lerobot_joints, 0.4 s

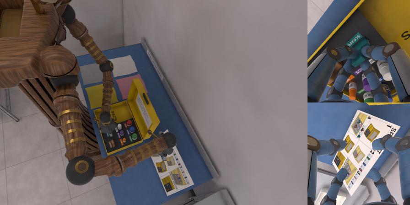R joints 89 91 -104 105 95 -70 19, 545 -575 1240, 6 16 -98, 99 -10 5, 79, tips 0 -49 179, 50 0 179, 0 49 179, -50 0 179. L joints -19 30 -84 85 29 -90 23, 223 -274 911, 1 3 -100, -19 98 3, 24, tips 0 22 178, 14 0 178, 1 -22 179, -12 0 179. Torso joints 653. Base. Camera 289 -859 2392, 21 46 -86, 97 -24 11
{"right_j1.pos": 89.1, "right_j2.pos": 90.6, "right_j3.pos": -104.5, "right_j4.pos": 104.9, "right_j5.pos": 95.0, "right_j6.pos": -69.8, "right_j7.pos": 19.1, "right_grip.pos": 40, "right_thumb_x.pos": 0.0, "right_thumb_y.pos": -49.4, "right_thumb_z.pos": 178.7, "right_index_x.pos": 49.6, "right_index_y.pos": 0.1, "right_index_z.pos": 178.8, "right_middle_x.pos": 0.1, "right_middle_y.pos": 49.2, "right_middle_z.pos": 178.6, "right_ring_x.pos": -50.3, "right_ring_y.pos": -0.3, "right_ring_z.pos": 179.2, "left_j1.pos": -19.1, "left_j2.pos": 29.5, "left_j3.pos": -84.2, "left_j4.pos": 84.6, "left_j5.pos": 29.0, "left_j6.pos": -89.8, "left_j7.pos": 22.5, "left_grip.pos": 12, "left_thumb_x.pos": 0.0, "left_thumb_y.pos": 21.7, "left_thumb_z.pos": 178.4, "left_index_x.pos": 14.1, "left_index_y.pos": 0.4, "left_index_z.pos": 178.3, "left_middle_x.pos": 1.1, "left_middle_y.pos": -22.1, "left_middle_z.pos": 178.6, "left_ring_x.pos": -11.5, "left_ring_y.pos": 0.2, "left_ring_z.pos": 178.6, "t1.pos": 653.3, "forward.pos": 0.0, "left.pos": 0.0, "turn_left.pos": 0.0}

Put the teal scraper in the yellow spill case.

{"right_j1.pos": 89.1, "right_j2.pos": 90.6, "right_j3.pos": -104.5, "right_j4.pos": 104.9, "right_j5.pos": 95.0, "right_j6.pos": -69.8, "right_j7.pos": 19.1, "right_grip.pos": 41, "right_thumb_x.pos": 0.0, "right_thumb_y.pos": -49.2, "right_thumb_z.pos": 178.7, "right_index_x.pos": 49.4, "right_index_y.pos": 0.1, "right_index_z.pos": 178.9, "right_middle_x.pos": 0.1, "right_middle_y.pos": 49.6, "right_middle_z.pos": 178.7, "right_ring_x.pos": -50.9, "right_ring_y.pos": 0.1, "right_ring_z.pos": 178.9, "left_j1.pos": -19.2, "left_j2.pos": 29.2, "left_j3.pos": -84.2, "left_j4.pos": 83.5, "left_j5.pos": 28.6, "left_j6.pos": -88.7, "left_j7.pos": 22.2, "left_grip.pos": 5, "left_thumb_x.pos": 3.0, "left_thumb_y.pos": 8.7, "left_thumb_z.pos": 171.4, "left_index_x.pos": -1.9, "left_index_y.pos": -1.5, "left_index_z.pos": 169.2, "left_middle_x.pos": -1.8, "left_middle_y.pos": -3.0, "left_middle_z.pos": 168.5, "left_ring_x.pos": 14.4, "left_ring_y.pos": 1.1, "left_ring_z.pos": 160.7, "t1.pos": 653.3, "forward.pos": 0.0, "left.pos": 0.0, "turn_left.pos": 0.0}
